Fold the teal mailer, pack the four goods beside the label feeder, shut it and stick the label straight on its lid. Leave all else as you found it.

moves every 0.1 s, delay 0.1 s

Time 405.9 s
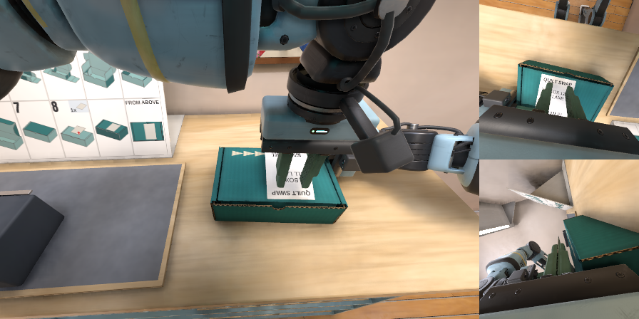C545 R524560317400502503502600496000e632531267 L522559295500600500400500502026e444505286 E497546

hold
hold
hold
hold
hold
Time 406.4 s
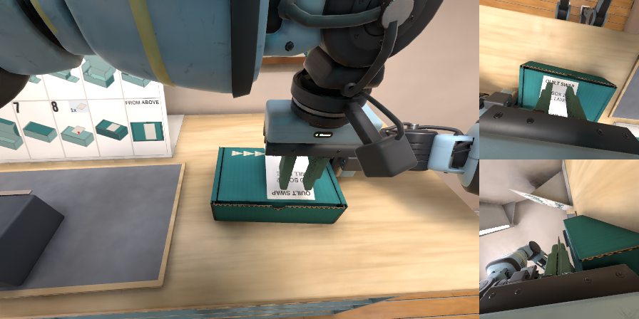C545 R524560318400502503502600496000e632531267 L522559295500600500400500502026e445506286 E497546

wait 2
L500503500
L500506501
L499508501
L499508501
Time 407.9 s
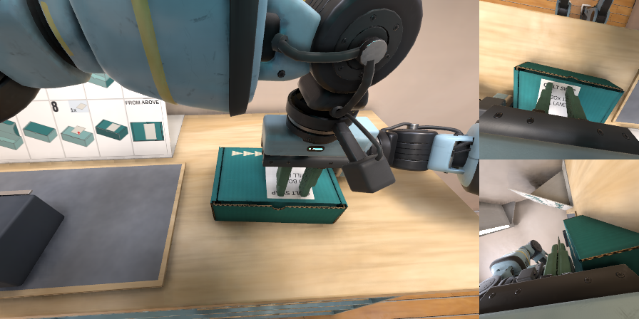C545 R524560317400502503502600496000e632531267 L522564295500600500400500502026e445508287 E497546

L500503500
L500503500
L500503500
L500504500
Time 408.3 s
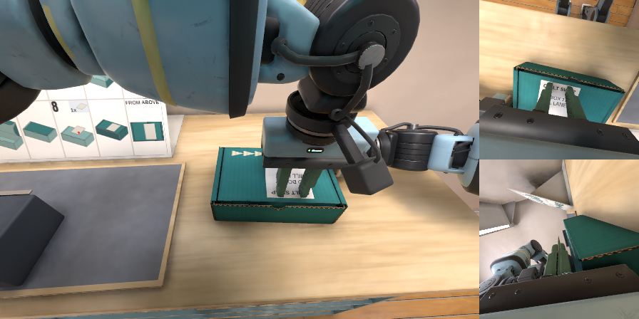C545 R524560317400502503502600496000e632531267 L522565296500600500400500502026e445509288 E497546

hold
L500503500
hold
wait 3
R500500501500500500508
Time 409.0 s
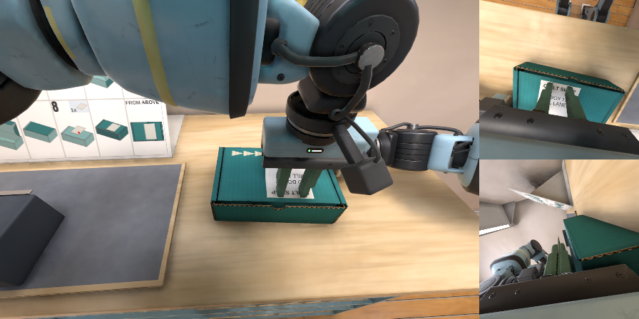C545 R524560317400502503502600496000e632531267 L522565296500600500400500502026e445509288 E497546

hold
hold
hold
hold
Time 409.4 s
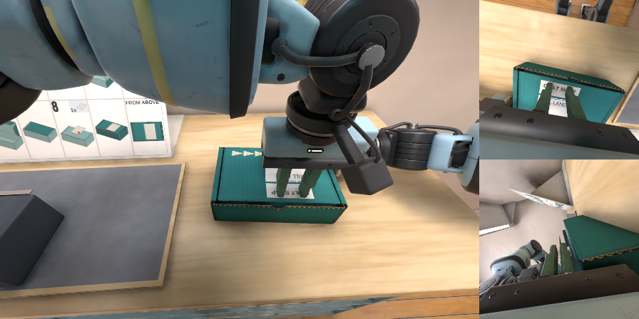C545 R524560318400502503502600496007e632531267 L522565296500600500400500502026e445509288 E497546

hold
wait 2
R500500502
R500499504
R500499506
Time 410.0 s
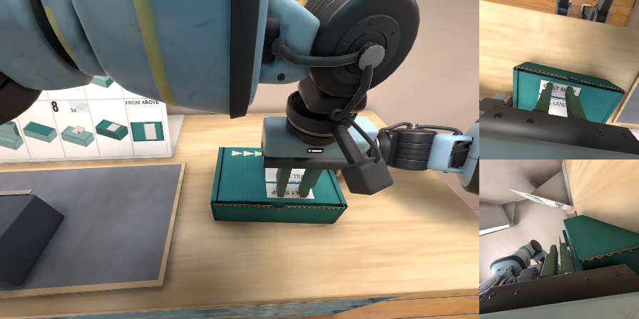C545 R524560318400502503502600496007e631531267 L522565296500600500400500502026e445509288 E497546

R500499506
R501499508
R501499509
R500500508
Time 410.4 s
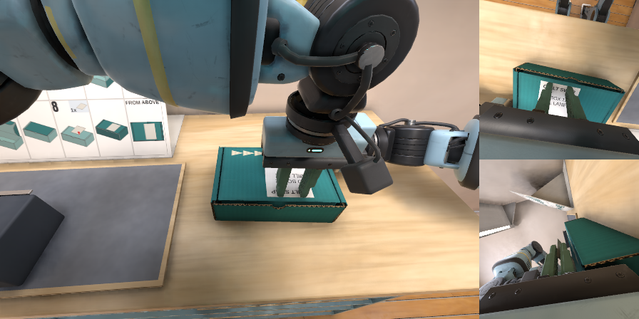C545 R524559320400502503502600496007e630531268 L522565296500600500400500502026e445509288 E497546

R500500508
R501499508
R501499508
R503503511501500497500
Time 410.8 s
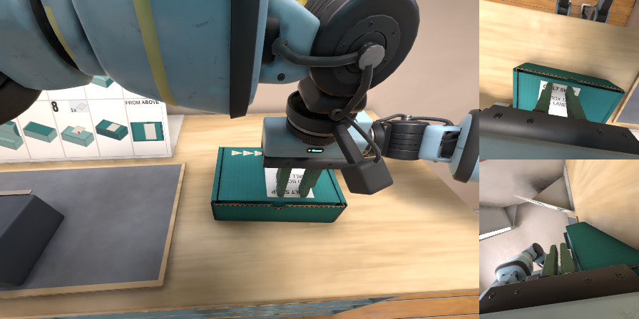C545 R524559324400502503502600496007e629531270 L522565296500600500400500502026e445509288 E497546

R505507512502500494500
R504511508502500493500
R501514502501499492500
R500516500501500490500
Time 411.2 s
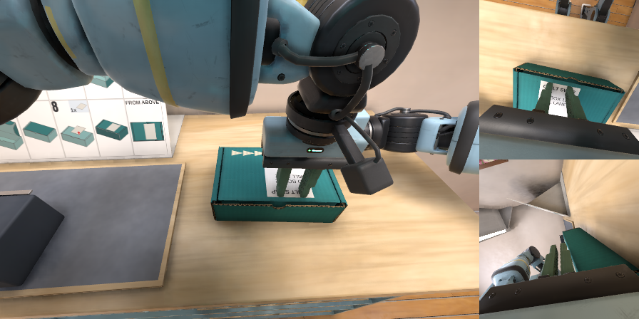C545 R526562328400509503509600498007e627529272 L522565296500600500400500502026e445509288 E497546

R500515499501500491500
R500509499501500495500
R500504500500500498500
hold
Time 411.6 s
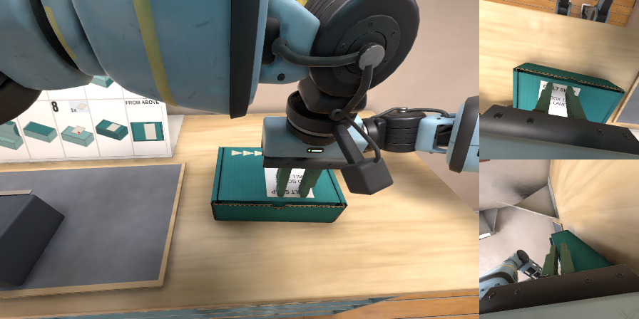C545 R526567328402520502520598500007e626526273 L522565296500600500400500502026e445509288 E497546

hold
L500503500
L500503502
L500503505
L500503509
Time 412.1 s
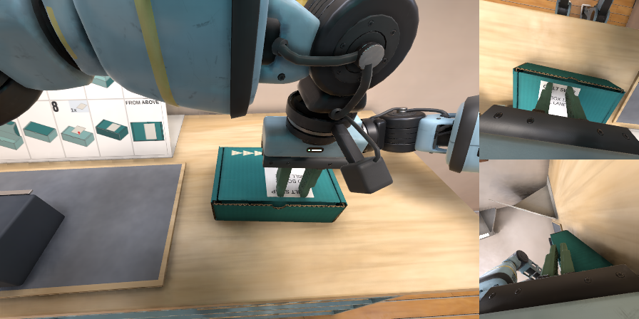C545 R526568328402520502520598500007e626526273 L522565296500600500400500502026e445509288 E497546

L500503511
L500503512
L500503513
L500502513
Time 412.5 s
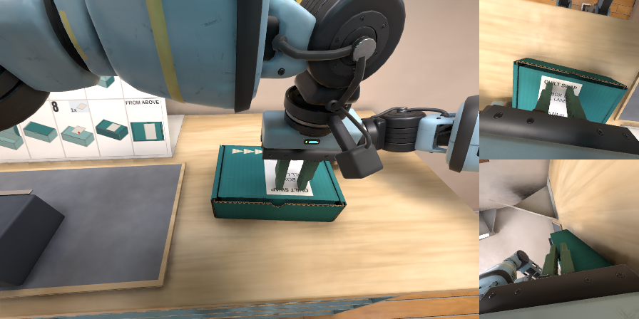C545 R526568328402520503520598500007e626526273 L522565300500600499400500502026e446510288 E497546

R499500499 L500502513
L500502512
L501502512
L501502512
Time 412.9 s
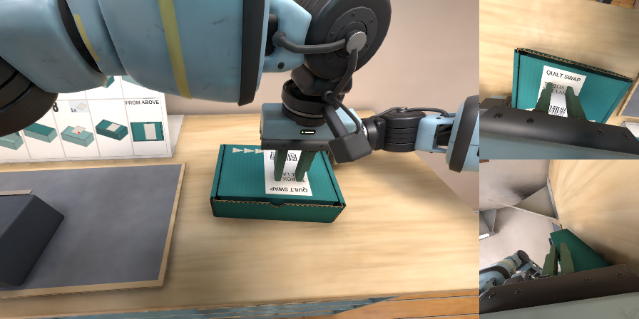C545 R526568328402520502520598500007e626526273 L522565304500600499400500502026e447511288 E497546

L501501512
L500502512
L500502511
L500502511
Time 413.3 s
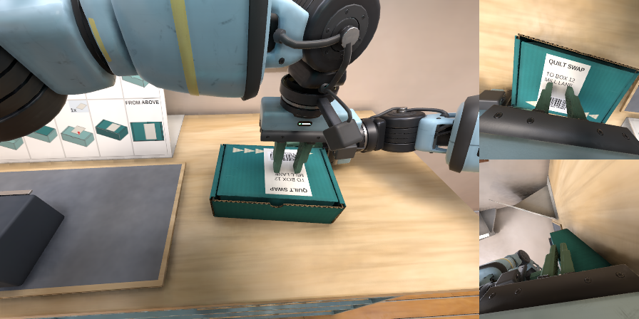C545 R526568328402520502520598500007e626526273 L522565309500600500400500502026e448512289 E497546

L501502512
L501502512
L500502511
L500502511
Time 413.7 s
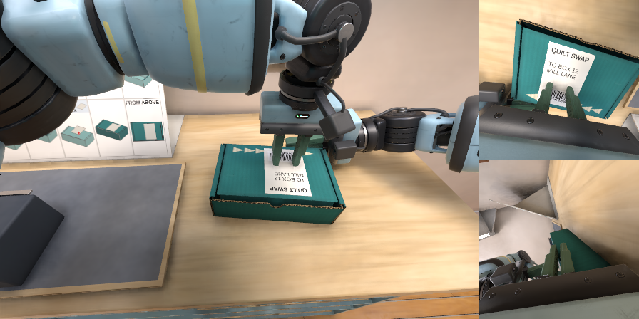C545 R526568328402520502520598500007e626526273 L522565314500600500400500502026e449513289 E497546

L500502511
L501502511
L501502511
hold
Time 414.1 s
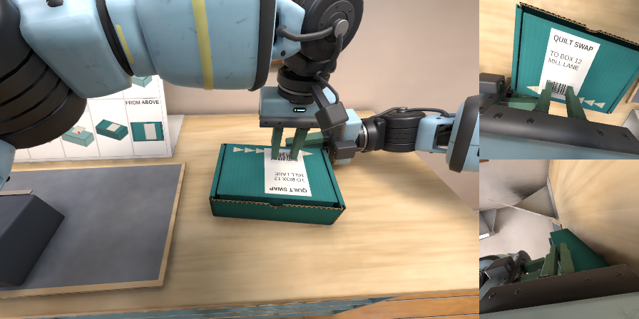C545 R526568328402520502520598500007e626526273 L523565318500600499400500502026e451514289 E497546

L500502503
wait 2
L500502502
L500502504
L501502505
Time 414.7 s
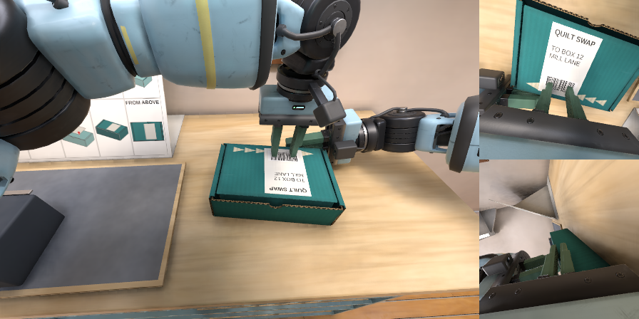C545 R526568328402520502520598500007e626526273 L522565319500600500400500502026e452515289 E497546

L501502505
L501502504
hold
L500502501
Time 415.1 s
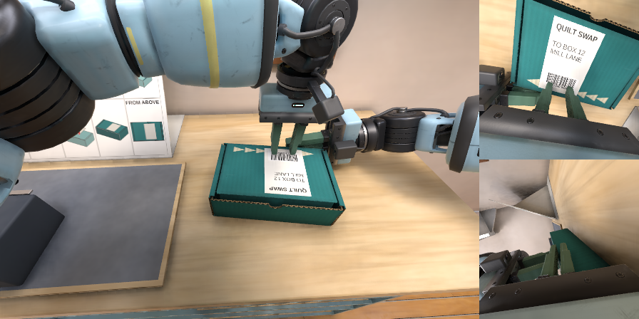C545 R526568328402520502520598500007e626526273 L523565321500600500400500502026e453515289 E497546

L500502501
hold
L500499500500501500500
L500497500500503500500
L500494499501504500500
L500492498501504500500
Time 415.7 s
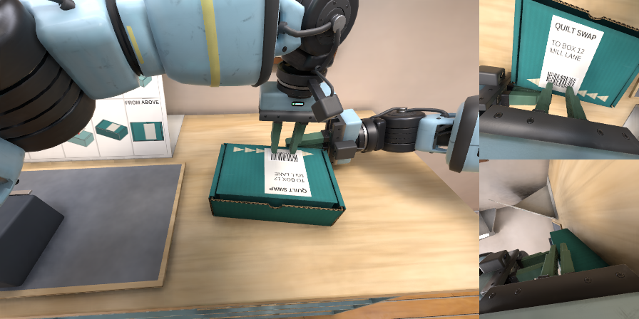C545 R526568328402520502520598500007e626526273 L523565321500600500400500505026e453515289 E497546

L499493491500503500527
L498497478
L497498469
L497498467
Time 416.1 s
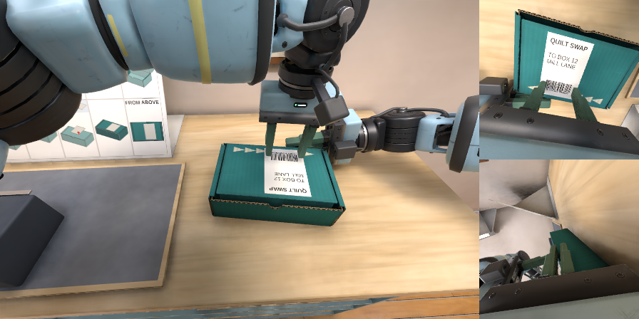C545 R526568328402520502520598500007e626526273 L522563315500600500400500508053e451513288 E497546

L497499466
L497500467
L497502473
L498505484
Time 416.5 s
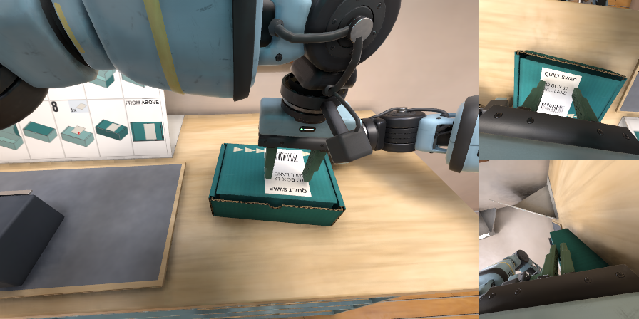C545 R526568328402520502520598500007e626526273 L521562301500600501400500508053e445510288 E497546

L500506493
L500505498
L500503500
hold
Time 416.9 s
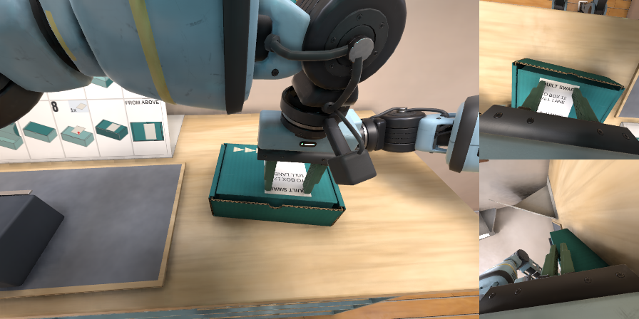C545 R526568328402520502520598500007e626526273 L520565298500600500400500508053e444510288 E497546

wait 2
L500501499
L500503498
L500504499
L500504499
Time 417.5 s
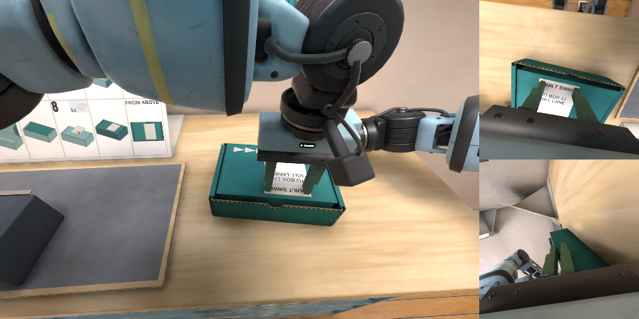C545 R526568328402520502520598500007e626526273 L520565298500600500400500508053e444510288 E497546

hold
L500503499
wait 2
L500502500
L501502502
L501503506
L501503510
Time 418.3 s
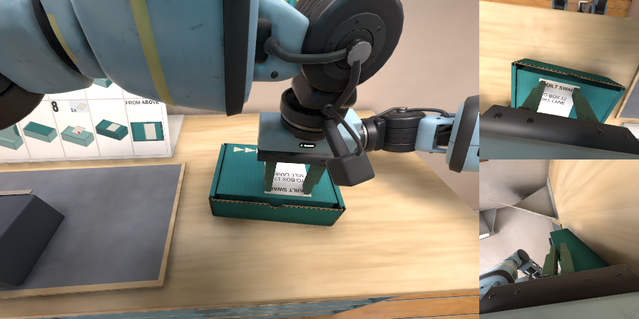C545 R526568328402520502520598500007e626526273 L521565298500600500400500508053e444510288 E497546

L501502513
L501502513
L501502512
L501502512
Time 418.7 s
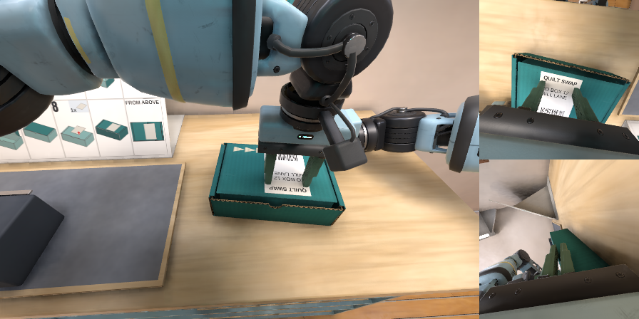C545 R526568328402520503520598500007e626526273 L521565302500600499400500509053e445512289 E497546

L501502513
L500502513
L500502513
L501503512
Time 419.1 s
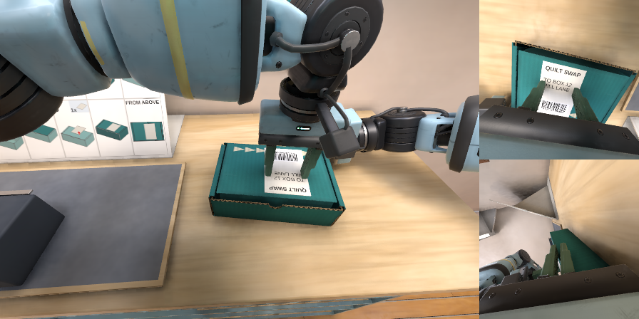C545 R526568328402520502520598500007e626526273 L521565307500600500400500508053e446512289 E497546

L501503512
L501502513
L501502513
L501502512
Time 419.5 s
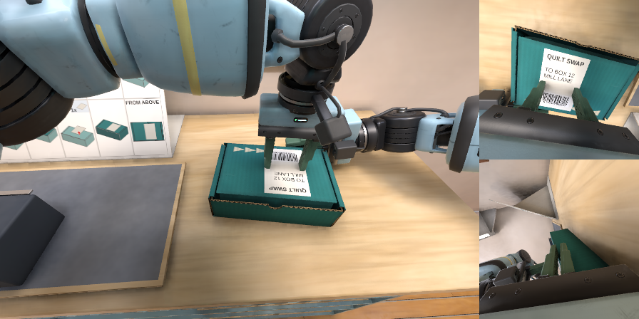C545 R526568328402520503520598500007e626526273 L522565311500600499400500508053e448514289 E497546

L501502512
L501502512
L501502512
L501502512
